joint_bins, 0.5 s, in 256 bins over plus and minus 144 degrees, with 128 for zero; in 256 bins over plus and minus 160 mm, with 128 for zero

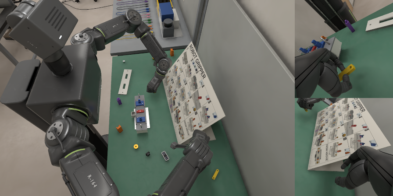R joints 106 59 -122 107 107 -35 -22, 502 -197 201, 0 0 -100, 52 85 0, 11, tips 12 23 104, 13 57 105, 5 36 62, -9 34 55, -18 33 50. L joints 83 50 -120 100 120 -63 -112, 363 207 54, 0 0 -100, 80 59 0, 3, tips 15 -27 90, 15 -48 92, 6 -38 53, -8 -34 48, -18 -35 44. Torso joints 799. Base. Camera 329 -423 912, 0 56 -83, 99 -9 -7

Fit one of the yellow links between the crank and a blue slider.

128 128 128 128 128 128 128 37 128 128 128 128 128 128 128 128 128 128 128 128 128 128 128 133 115 130 139 128 125 134 0 128 128 128 128 128 128 128 128 128 128 127 127 128 127 127 127 128 128 128
